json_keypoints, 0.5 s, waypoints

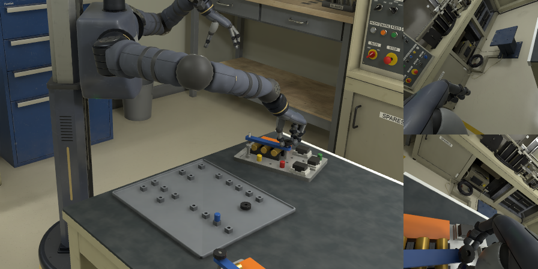R 616 -205 78, 2 0 -100, 89 46 2, 28, tips 15 25 124, 24 68 126, 6 66 125, -10 43 56, -22 42 51. L 423 293 256, 0 0 -100, -100 0 0, 96, tips 15 12 123, 21 -106 124, 4 -106 125, -12 -107 122, -28 -104 102. Base. Camera 275 -1794 802, 4 91 -41, 100 -3 3
{"right": {"points": [613.5, -205.7, 198.1, 594.7, -216.0, 77.7, 637.1, -194.3, 78.6], "thumb": [15.1, 24.5, 124.5], "index": [24.0, 67.9, 125.9], "middle": [6.1, 66.4, 125.5], "ring": [-10.1, 43.2, 55.9], "little": [-21.8, 41.5, 51.0]}, "left": {"points": [422.8, 293.3, 375.9, 364.7, 293.2, 255.9, 480.7, 293.2, 255.9], "thumb": [15.1, 12.0, 123.1], "index": [21.1, -105.7, 124.2], "middle": [4.0, -106.2, 125.3], "ring": [-12.5, -106.9, 121.5], "little": [-28.1, -104.4, 102.2]}, "base": [0.0, 0.0, 0.000]}

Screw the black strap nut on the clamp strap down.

{"right": {"points": [613.5, -205.6, 198.1, 590.2, -218.2, 77.5, 641.5, -191.9, 78.7], "thumb": [15.1, 21.2, 124.5], "index": [24.0, 72.1, 125.8], "middle": [6.1, 73.4, 125.5], "ring": [-9.9, 40.0, 63.2], "little": [-21.2, 39.7, 56.1]}, "left": {"points": [422.7, 293.3, 375.9, 364.7, 293.3, 256.0, 480.7, 293.3, 255.9]}, "base": [0.1, 0.0, 0.000]}
